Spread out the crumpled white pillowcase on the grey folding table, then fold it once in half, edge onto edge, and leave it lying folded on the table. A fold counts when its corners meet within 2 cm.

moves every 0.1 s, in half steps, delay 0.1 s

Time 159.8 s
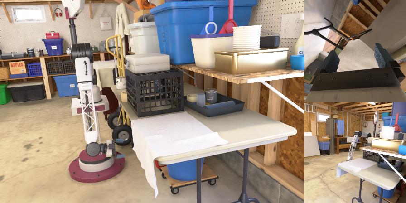C515 R442679611595517527492430571094e381525653

hold
hold
Re503496491
hold
Re504494486
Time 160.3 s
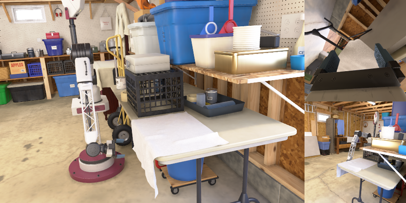C515 R442679611595517527492430571094e382525651

hold
Re504494486
hold
hold
hold
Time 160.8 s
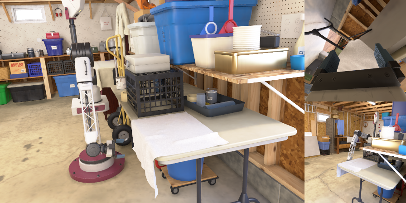C515 R442679611595517527492430571094e382524649

hold
R516502505
R535506510
R546510513
R548510514
R548510514
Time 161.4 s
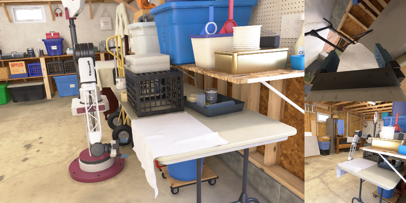C515 R451681613595517527492430571094e389525650

R549510516
R544508513
R537506510
R521504506
R507502502
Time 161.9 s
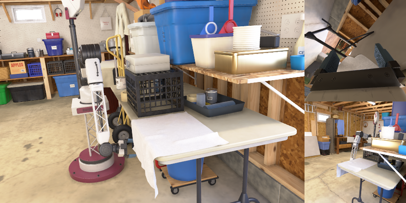C515 R461683616595517528492430571094e397527652

hold
R500500500500500500481
R500500500
hold
hold
hold
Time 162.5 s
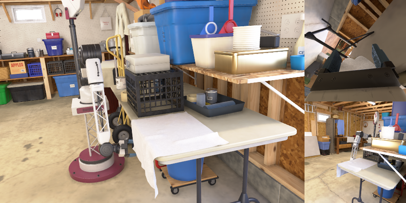C515 R461683616595517528492430571075e397527652

hold
R500500500500500500481
hold
hold
hold
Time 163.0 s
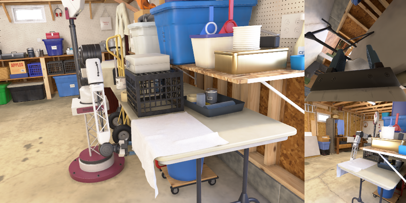C515 R461683616595517528492430571056e397527652

R500500500500500500490
R500500500500500500490
R500500500500500500492
hold
hold
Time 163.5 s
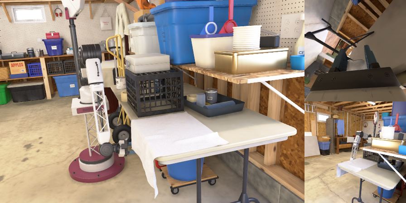C515 R461683616595517528492430571046e397527652

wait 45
R500500500500500500490
R500500500500500500490
R500500500500500500490
hold
R500500500500500500490
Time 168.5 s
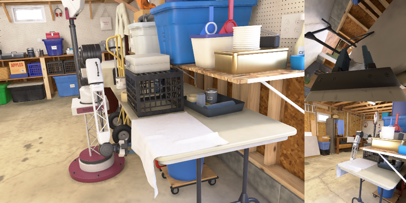C515 R461683616595517528492430571028e397527652

R500500500500500500490
hold
hold
hold
hold
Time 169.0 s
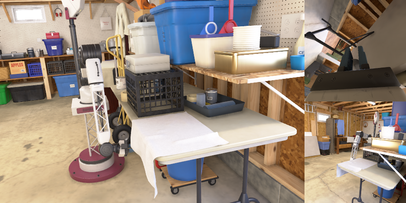C515 R461683616595517528492430571018e397527652

R500500500500500500491
R500500500500500500491
R500500500500500500495
hold
hold
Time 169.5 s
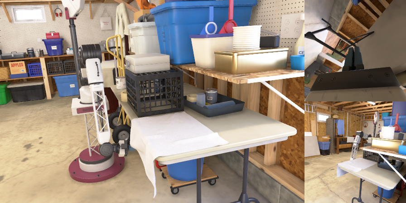C515 R461683616595517527492430571003e397527652

hold
hold
hold
hold
hold
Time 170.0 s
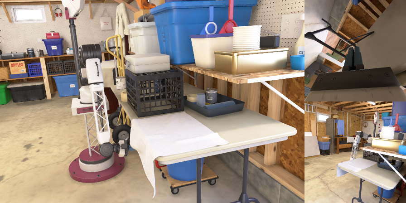C515 R461683616595517527492430571003e397527652

hold
hold
hold
hold
hold
R485486492496500501500
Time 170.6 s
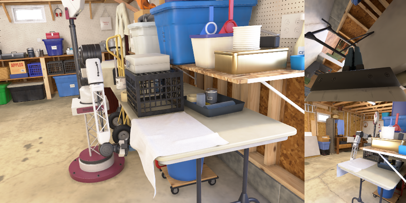C515 R461683616595517527492430571003e397527652

R468470485490498501500e474466498
R453452477484496503500
R444442476482496503500
R444430474480496504500
R448428474478494505500
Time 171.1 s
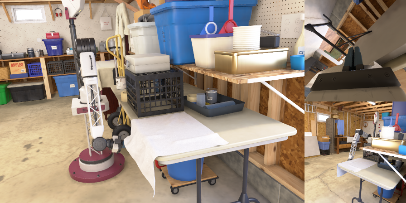C515 R449670611593524527492441580003e386513654

R461426477475490508500
R469430482473490513500
R479428486471490513500
R483424486471488513500
R488422487473488513500
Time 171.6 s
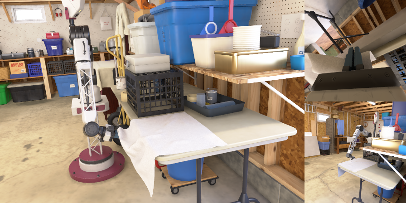C515 R441650606588540527489462592003e379493665

R489424487473488513500
R496428489473488513500
R503428489473488513500
R512430490475486514500
R518430492479482513500
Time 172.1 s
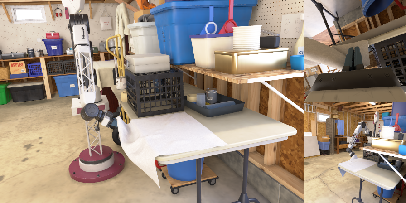C515 R441630603579557524481484597003e378475679

R528434495481478514500
R535436497483474514500
R544440501486474515500
R548438500486474515500
R552440500485474513500
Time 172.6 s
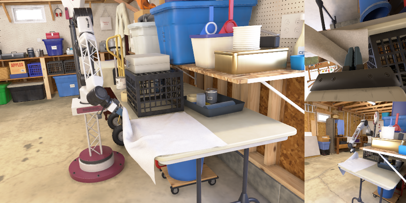C515 R451613602564571531461495592003e384465689

R552448500485474513500
R558456503486474515500
R559462502486474515500
R567476506487472512500
R575486506490472509500
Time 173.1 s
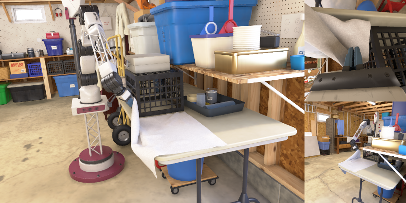C515 R467602602546582535440500580003e393462696

R582500508492470507500
R585512511492470507500
R590520512492470507500
R589526510491470505500
R587526510491470505500
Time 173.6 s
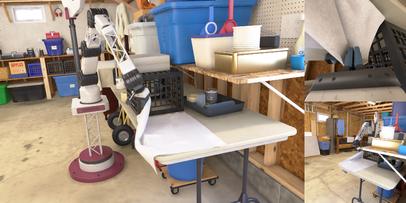C515 R490605605529587538420501560003e409470694

R583526512492472507500
R570520510493478504500
R548516506495484504500
R526508502
hold
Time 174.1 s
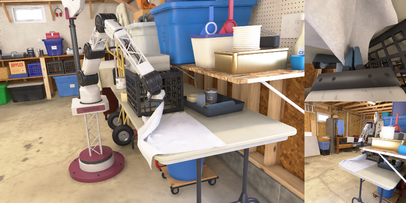C515 R505610607518591538410500544003e420477694

hold
hold
R500500500500498500500
hold
hold
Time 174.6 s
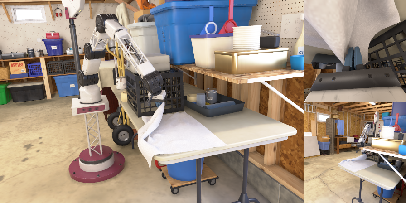C515 R506610607518591538410500543003e421478694

hold
hold
R513516502
R529536506
R544554507
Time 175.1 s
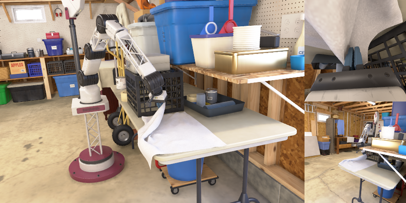C515 R509613607518591538410500543003e423481693

R552562507
R544560505
R530548503
R518538503
R504536501
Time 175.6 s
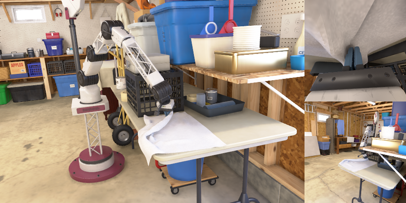C515 R519628608518591538410500543003e431491689

R486524494
R469512489
R456504487
R449502485
R445502484
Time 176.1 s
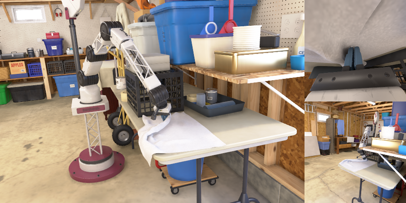C515 R510631606519591538410500544003e427491687

R445502484
R447502483
R447498483
R462486491
R482470502
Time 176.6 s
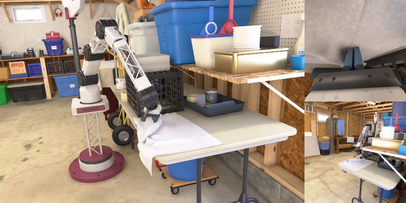C515 R497630602519591538410500544003e420487685

R502452514e495464518
R521444527502498499500
R539452544511490496500
R550464553518484492500
R547480550517484493500
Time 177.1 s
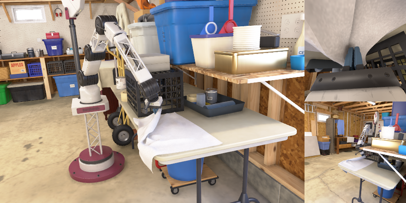C515 R503618611518587545407500538003e422481691

R537486537513488496500
R521494521508494498500
R506498506
hold
hold
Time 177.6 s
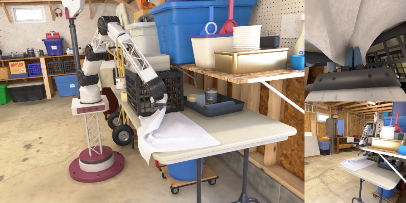C515 R508616616518584551405500533003e425482692

R500500500
hold
hold
hold
hold
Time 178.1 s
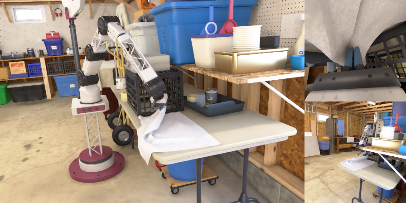C515 R508616616518584551406500533003e425482692

hold
hold
hold
hold
hold
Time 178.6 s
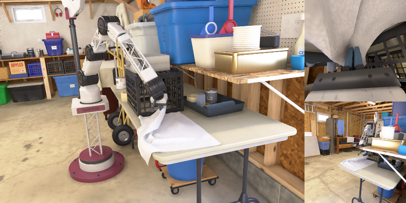C515 R508616616518584551406500533003e425482692

hold
hold
R491484499498500501500
R484464497494502502500
R477444493489502504500
R470432492485504507500
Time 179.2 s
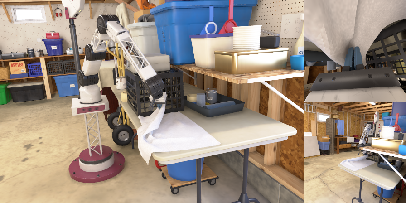C515 R507612615518585549406500533003e423479693

R466422492483504505500
R464422492483504505500
R462426491483504507500
R460428492485504507500
R460432492485502507500
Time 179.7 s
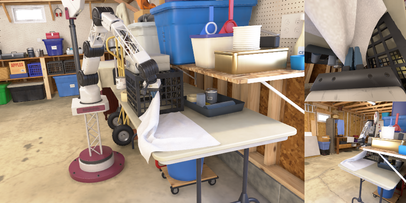C515 R496591613514593534407500537003e411462706

R460432492485502507500
R458434492487504506500
R458438492487504506500
R464450492489502505500
R475464495493500504500
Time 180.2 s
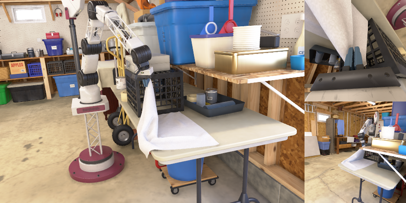C515 R485573611510597522408500540003e402451715

R487480498496500501500
R496494499498500501500
hold
hold
hold
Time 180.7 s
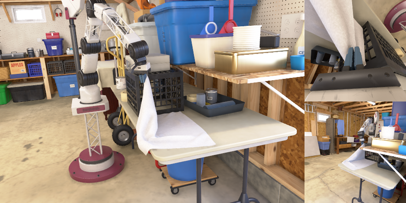C515 R482570610508598519409500540003e401450717

hold
hold
hold
hold
hold
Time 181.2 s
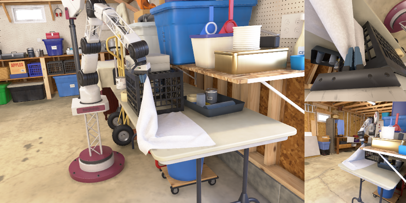C515 R483570610508598519409500540003e401450717

hold
R519508507504500499500
R539520517508498498500
R558532526511498495500
R572536530515498493500
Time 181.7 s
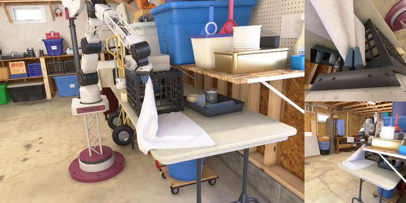C515 R488573613509597523408500540003e405453715

R579542532517496493500
R579550532518496492500
R575554531517496493500
R572560530515494493500
R568562529515494493500
